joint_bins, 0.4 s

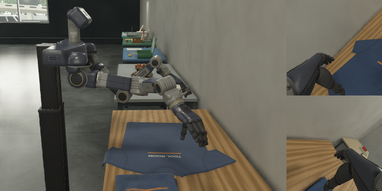R joints 10 83 71 62 -62 -59 -18, 562 -631 1099, 9 -13 -99, 59 -79 16, 96, tips 15 -9 124, 21 103 125, 4 103 125, -12 103 122, -28 102 103. L joints -15 53 -4 81 0 -93 5, 614 34 1081, 7 -2 -100, -97 23 -8, 96, tips 15 9 124, 21 -103 125, 4 -103 125, -12 -103 122, -28 -102 103. Torso joints 634. Base. Camera 298 -1649 1572, 7 96 -28, 100 -7 1

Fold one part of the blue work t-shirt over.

100 118 141 152 148 124 92 233 128 133 129 128 124 128 128 125 128 128 125 128 128 125 130 143 120 134 117 130 142 118 232 128 123 129 128 132 128 128 131 128 128 131 128 128 131 130 128 128 128 128
